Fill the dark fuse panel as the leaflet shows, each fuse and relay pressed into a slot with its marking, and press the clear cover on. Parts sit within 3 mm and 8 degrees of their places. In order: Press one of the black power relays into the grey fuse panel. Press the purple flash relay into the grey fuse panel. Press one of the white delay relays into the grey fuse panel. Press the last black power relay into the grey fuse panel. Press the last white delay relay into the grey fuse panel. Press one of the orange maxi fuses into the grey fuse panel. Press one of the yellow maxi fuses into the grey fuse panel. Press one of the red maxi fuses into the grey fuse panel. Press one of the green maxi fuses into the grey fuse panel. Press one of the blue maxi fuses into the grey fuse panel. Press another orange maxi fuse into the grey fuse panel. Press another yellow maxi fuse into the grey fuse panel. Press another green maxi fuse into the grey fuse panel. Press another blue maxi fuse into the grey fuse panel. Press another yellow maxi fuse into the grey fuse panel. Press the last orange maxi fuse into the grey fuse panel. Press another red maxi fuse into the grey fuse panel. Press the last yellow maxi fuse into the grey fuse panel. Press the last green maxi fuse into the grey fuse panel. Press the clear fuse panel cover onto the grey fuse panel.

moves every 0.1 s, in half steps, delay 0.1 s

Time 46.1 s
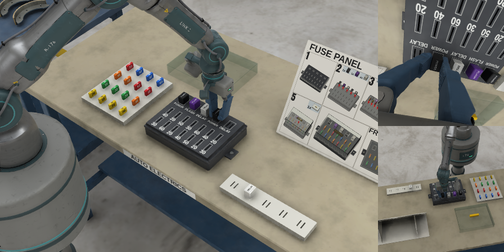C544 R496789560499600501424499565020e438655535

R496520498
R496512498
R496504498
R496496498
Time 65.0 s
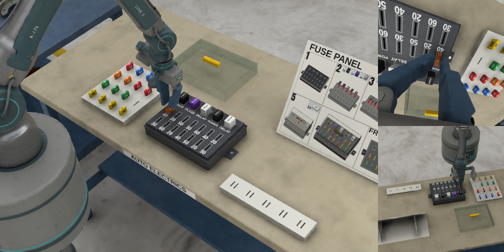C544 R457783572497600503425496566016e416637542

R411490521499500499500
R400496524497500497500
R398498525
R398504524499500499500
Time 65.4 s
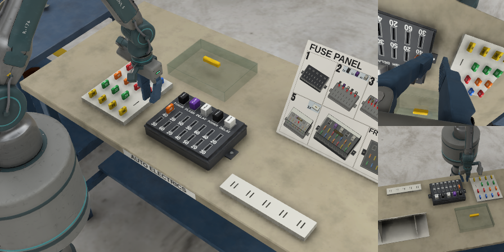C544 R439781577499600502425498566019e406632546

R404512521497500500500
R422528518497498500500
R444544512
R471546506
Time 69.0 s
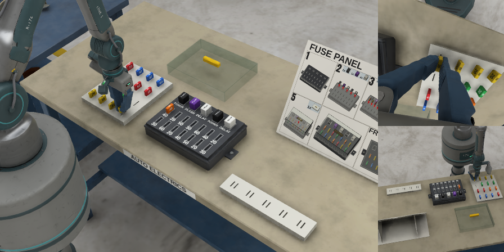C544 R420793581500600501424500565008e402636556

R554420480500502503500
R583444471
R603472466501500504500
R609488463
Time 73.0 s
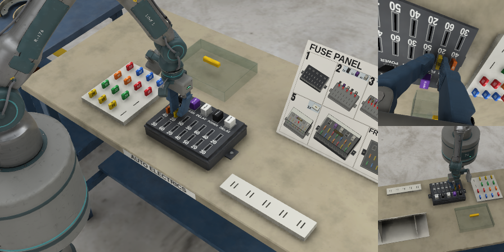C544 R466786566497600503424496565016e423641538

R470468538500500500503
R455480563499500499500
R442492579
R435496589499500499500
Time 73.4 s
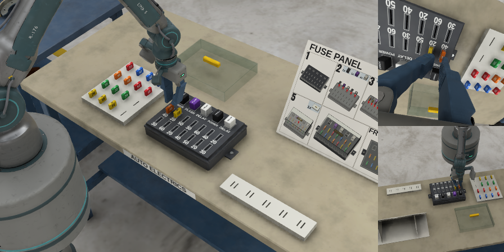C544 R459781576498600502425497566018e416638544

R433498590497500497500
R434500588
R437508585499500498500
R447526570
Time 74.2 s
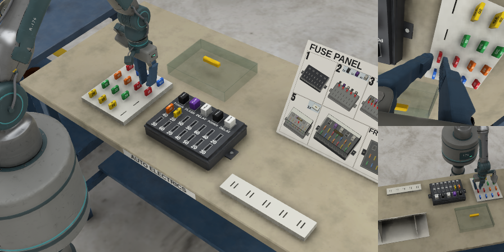C544 R438790604500600499425500566019e408646564

hold
hold
R499498498
R499500498
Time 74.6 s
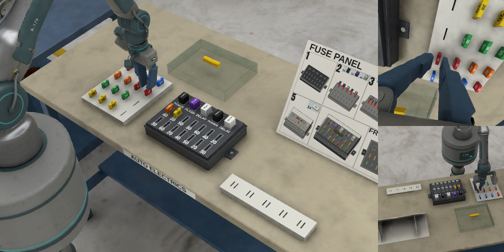C544 R438792604500600500425500566019e408647564

R499510498
R499520498
R500528497
R500528497
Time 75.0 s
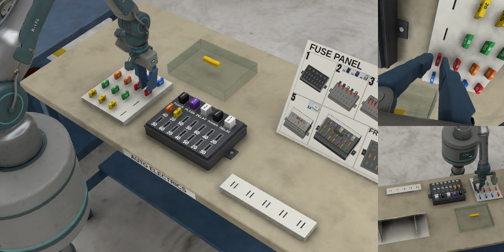C544 R438795604500600500425500566019e409649566

R500524497
R500516497
R500506497
hold
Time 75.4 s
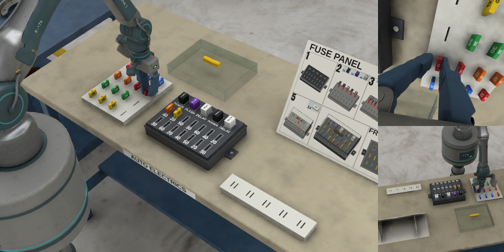C544 R439800604500600500425500566019e411652567

hold
R499498498500498500481
hold
hold
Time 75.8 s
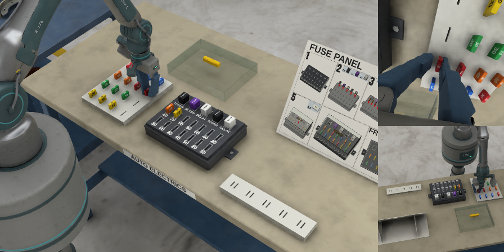C544 R439800604500600500424500565018e411652567

hold
hold
hold
R499486498
R499466498
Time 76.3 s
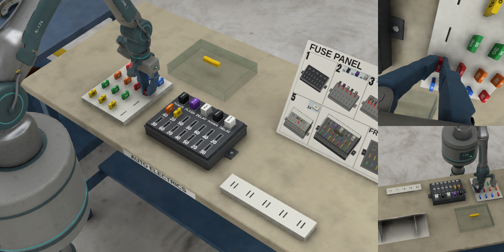C544 R439800604500600500424500565008e411652567

R500440494
R505418488
R519414470501502502500
R538426449
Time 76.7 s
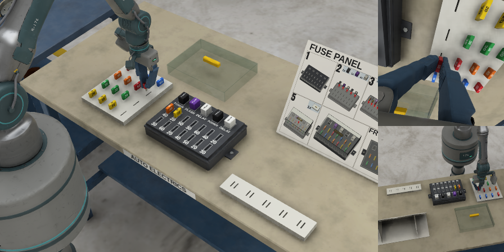C544 R440787602501600501424500565008e407642559

R552452429500500503500
R559476419500500503500
R564492415501500502500
R562496413501500501500
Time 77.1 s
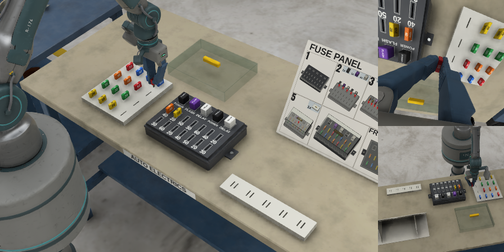C544 R451778588498600502424498565008e412637547

R562498413501500501500
R561498413
R558504418
R550514427
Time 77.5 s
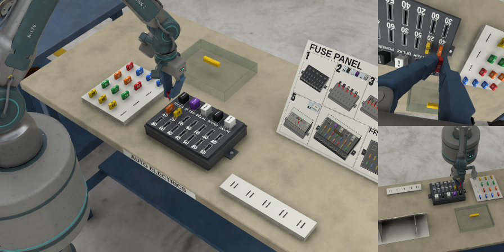C544 R465778570497600503424496565008e420638537

R536524448
R520528471500500500500
R506522489
hold
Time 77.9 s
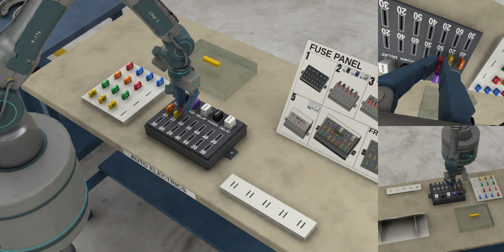C544 R472784561497600503425495565008e426642534

R497500500
hold
hold
hold
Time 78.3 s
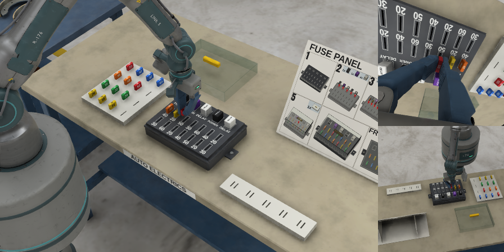C544 R472785561497600503425496565008e426642535

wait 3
R496504498
R496510498
R496514498
R496512498
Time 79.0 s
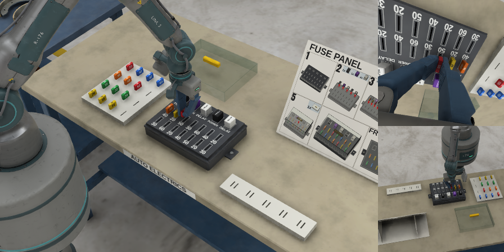C544 R472787560497600503425496565008e427643535

R497512500
R497514500
R497516500
R496518498
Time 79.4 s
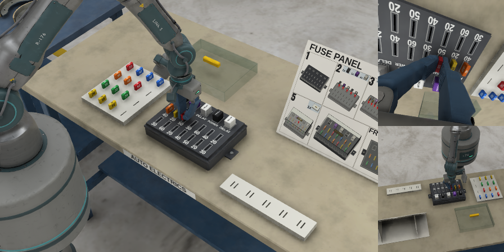C544 R472790560497600503425496565008e429645536

R496518498
R496518498
R497516500
R497510500
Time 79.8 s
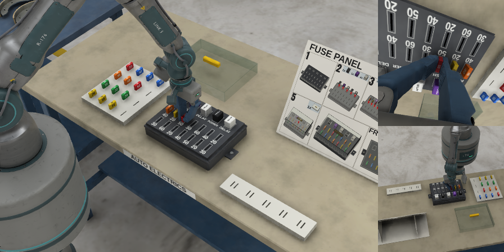C544 R472791560497600503425496566007e430646536

R497502500
R497494500
R497492500
hold
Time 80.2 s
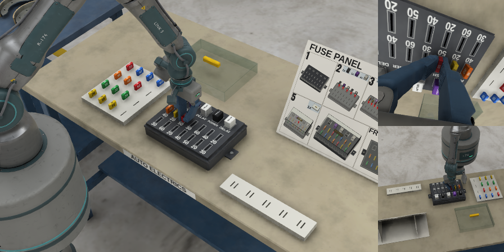C544 R472791560497600503425496566008e429646536

hold
R497494500500500500514
R497494500500500500508
R496488501
R494482500
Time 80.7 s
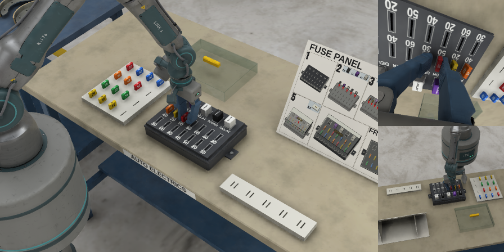C544 R472791561497600503425496566016e429646536

R496468498
R493458501
R481458512
R464466525
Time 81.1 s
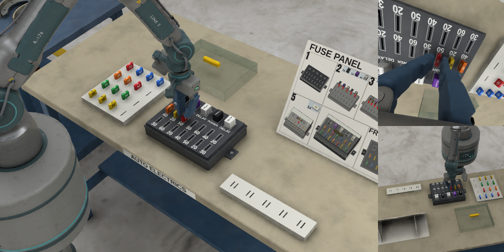C544 R470784562497600503425496566016e425641535

R442480543499500499500
R425490558499500499503
R413496565
R413498565499500499500
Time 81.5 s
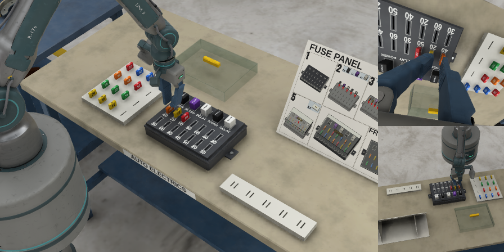C544 R456781573498600502425497566019e416637542

R412498563
R414496566
R414498566499500499500
R414498563
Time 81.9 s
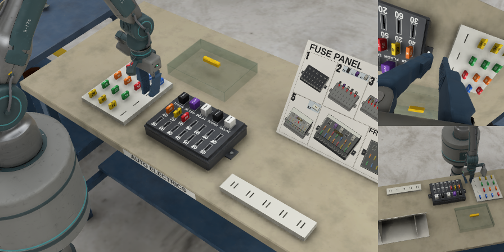C544 R439781586499600501425499566019e406635550

R414502562
R418508561500500500500
R433528550
R450546537
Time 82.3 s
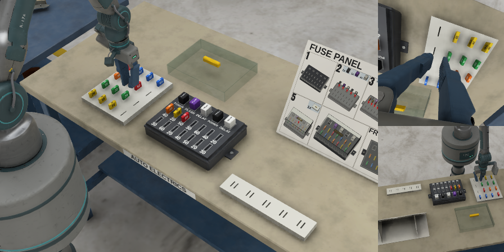C544 R422784599501600499425501566019e397637560

R474548519
R490536506
R497516500
R499504498
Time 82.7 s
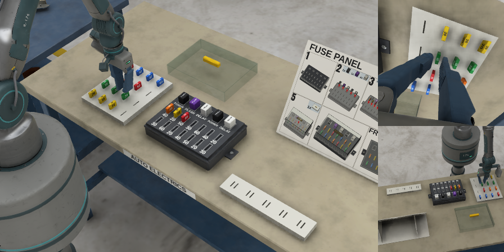C544 R419792601500600500425500566019e398642566

hold
hold
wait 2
R500498497
hold
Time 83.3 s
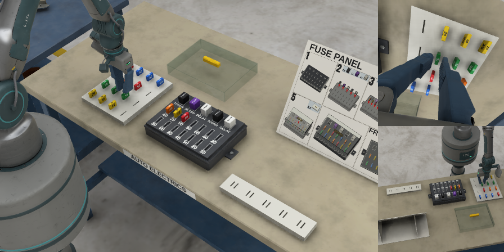C544 R419792601500600500425500566019e398642566

hold
hold
R500506497
R502516496
R502526496
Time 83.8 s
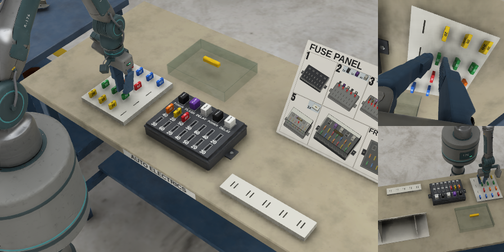C544 R419794601500600500425500566019e399643567

R500530497502500499500
R500526497
R502516496
hold
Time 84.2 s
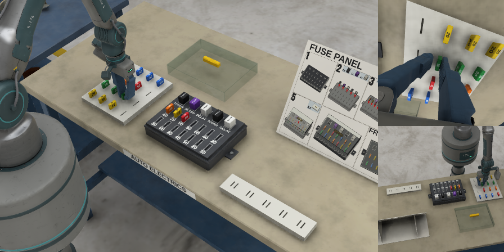C544 R419799601500600500425500566019e401647569

hold
R499498498
R499498498500500500481
hold
hold
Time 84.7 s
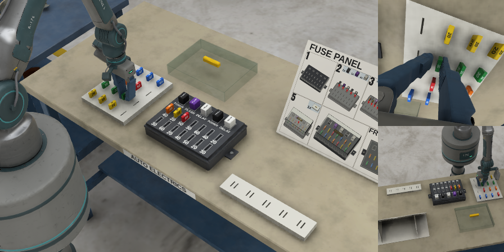C544 R420800601500600500425500566013e401647569

hold
hold
hold
R499486498
R499464498
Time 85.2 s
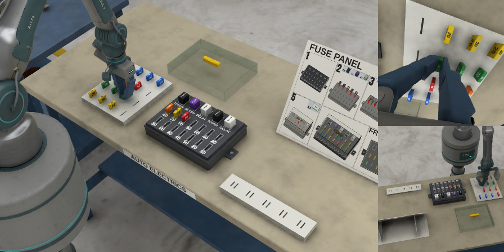C544 R420800601500600500425500566008e401647569

R505434493
R515410487
R535410470
R560432450
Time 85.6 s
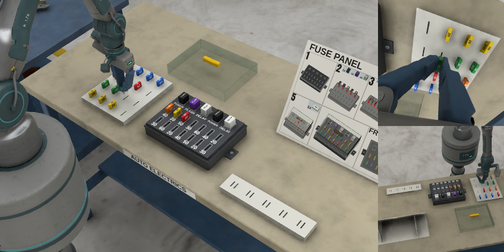C544 R422785599500600501424500566008e397636559

R580460436500500503500
R590482430
R590494426501500502500
R589498426
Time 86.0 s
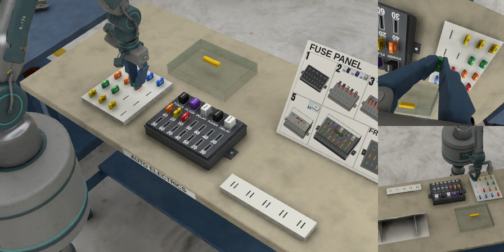C544 R438778586498600501424498566008e406633547

R591498424500500500500
R592500426500500500500
R590500427500500500500
R590500426500500500500
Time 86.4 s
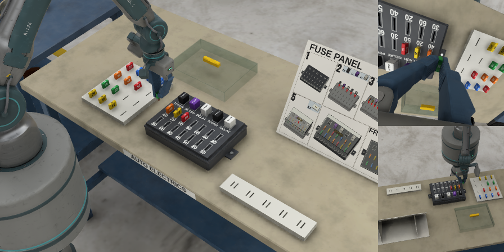C544 R458778571497600503424496565008e417636538

R585504430
R579512436
R559522451
R532530473
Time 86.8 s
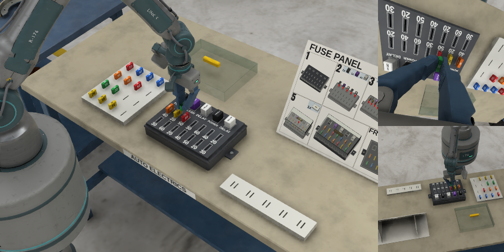C544 R475780557497600503425495565008e426641531

R510526491
R500512497
hold
hold
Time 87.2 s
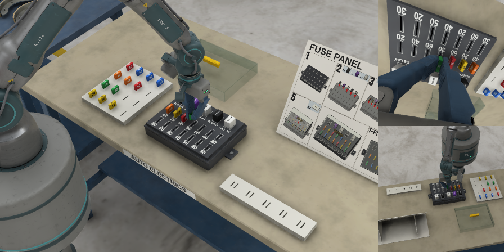C544 R478784555497600503424496565008e429643531

hold
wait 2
R496498501
hold
hold
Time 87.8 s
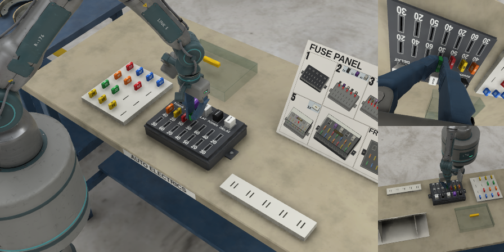C544 R478784555497600503424496565008e429643531

R497496500
hold
R497498500
R497504500
R499512499
R499514499
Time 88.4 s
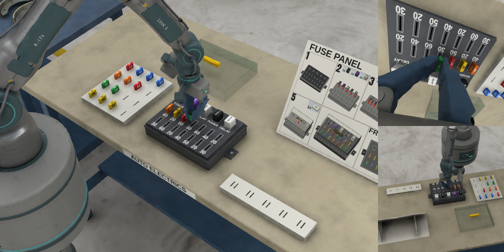C544 R478785555497600503424496565008e429644532

R496514498
R496514498
R497514500
R499516499
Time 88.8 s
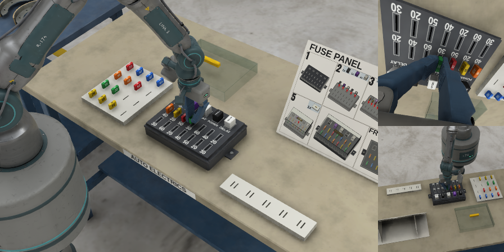C544 R478789555497600503425496565008e431646532

R497518500
R497518500
R496520498
R496516498
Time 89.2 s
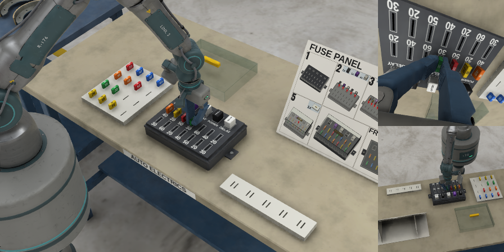C544 R478791555498600503424496565007e432648533

R496512498
R496504498
R496496498
R496494498
